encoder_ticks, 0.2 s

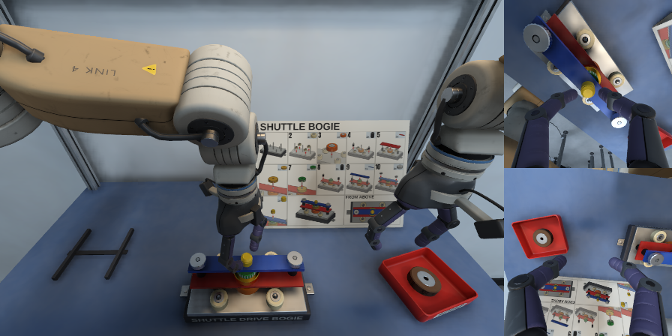R joints 143 33 -118 120 -71 37 79, 328 -245 201, 0 0 -100, -7 100 0, 60, tips 0 -39 146, 0 38 147. L joints 121 -5 -104 88 -70 32 -31, 346 7 140, -5 -7 -100, 80 -60 0, 28, tips 0 23 146, 0 -22 146. Torso joints 471. Base. Camera 112 -2 506, 81 0 -59, -1 -100 0
3677,2422,709,3417,1240,2474,2952,60,0,-39,146,0,38,147,3425,1989,869,3050,1255,2411,1699,28,0,23,146,0,-22,146,471,0,0,2048

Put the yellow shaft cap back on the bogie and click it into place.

3677,2422,709,3417,1240,2474,2952,60,0,-39,146,0,38,146,3440,1990,877,3045,1246,2428,1695,29,0,24,146,0,-23,146,471,0,0,2048
